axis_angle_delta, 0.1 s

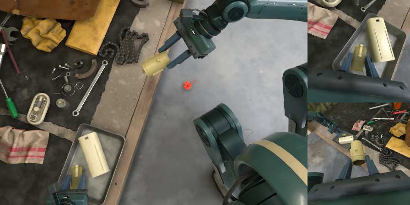R 405 194 452, -1 76 -65, 100 1 0, 39. L 238 608 225, 54 -24 -81, -42 -91 -1, 37. Camera 183 346 1148, 18 -9 -98, -45 -89 0

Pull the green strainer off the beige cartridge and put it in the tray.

right position: 0.0 0.0 0.0; rotation: 0.98 -0.17 -0.05 0.1; gripper: 2.9
left position: 0.0 0.0 -1.7; rotation: 0.67 0.73 0.16 0.2; gripper: 0.0
